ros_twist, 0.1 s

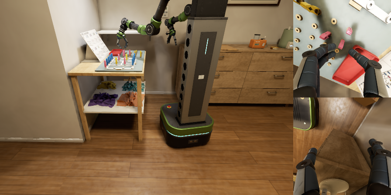R 619 0 867, 2 -6 -100, 94 35 0, 126, tips 0 -75 146, 12 74 147, -12 74 147. L 457 592 868, 1 -11 -99, -21 97 -11, 31, tips 0 25 145, 12 -23 146, -12 -24 146. Base. Camera -1268 636 1188, 87 -15 -48, -17 -99 0

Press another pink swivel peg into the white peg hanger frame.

right_twist: {linear: {x: 0.000, y: 0.000, z: 0.000}, angular: {x: 0.00, y: 0.00, z: 0.00}}
right_gripper: {position: 0.126}
right_thumb: {thumb_x: 0.000, thumb_y: 0.000, thumb_z: 0.000}
right_index: {index_x: 0.000, index_y: 0.000, index_z: 0.000}
right_middle: {middle_x: 0.000, middle_y: 0.000, middle_z: 0.000}
left_twist: {linear: {x: -0.001, y: -0.007, z: -0.081}, angular: {x: 0.00, y: 0.00, z: 0.00}}
left_gripper: {position: 0.031}
left_thumb: {thumb_x: 0.000, thumb_y: 0.000, thumb_z: 0.000}
left_index: {index_x: 0.000, index_y: 0.000, index_z: 0.000}
left_middle: {middle_x: 0.000, middle_y: 0.000, middle_z: 0.000}
cmd_vel: {linear: {x: 0.000, y: 0.000}, angular: {z: 0.00}}
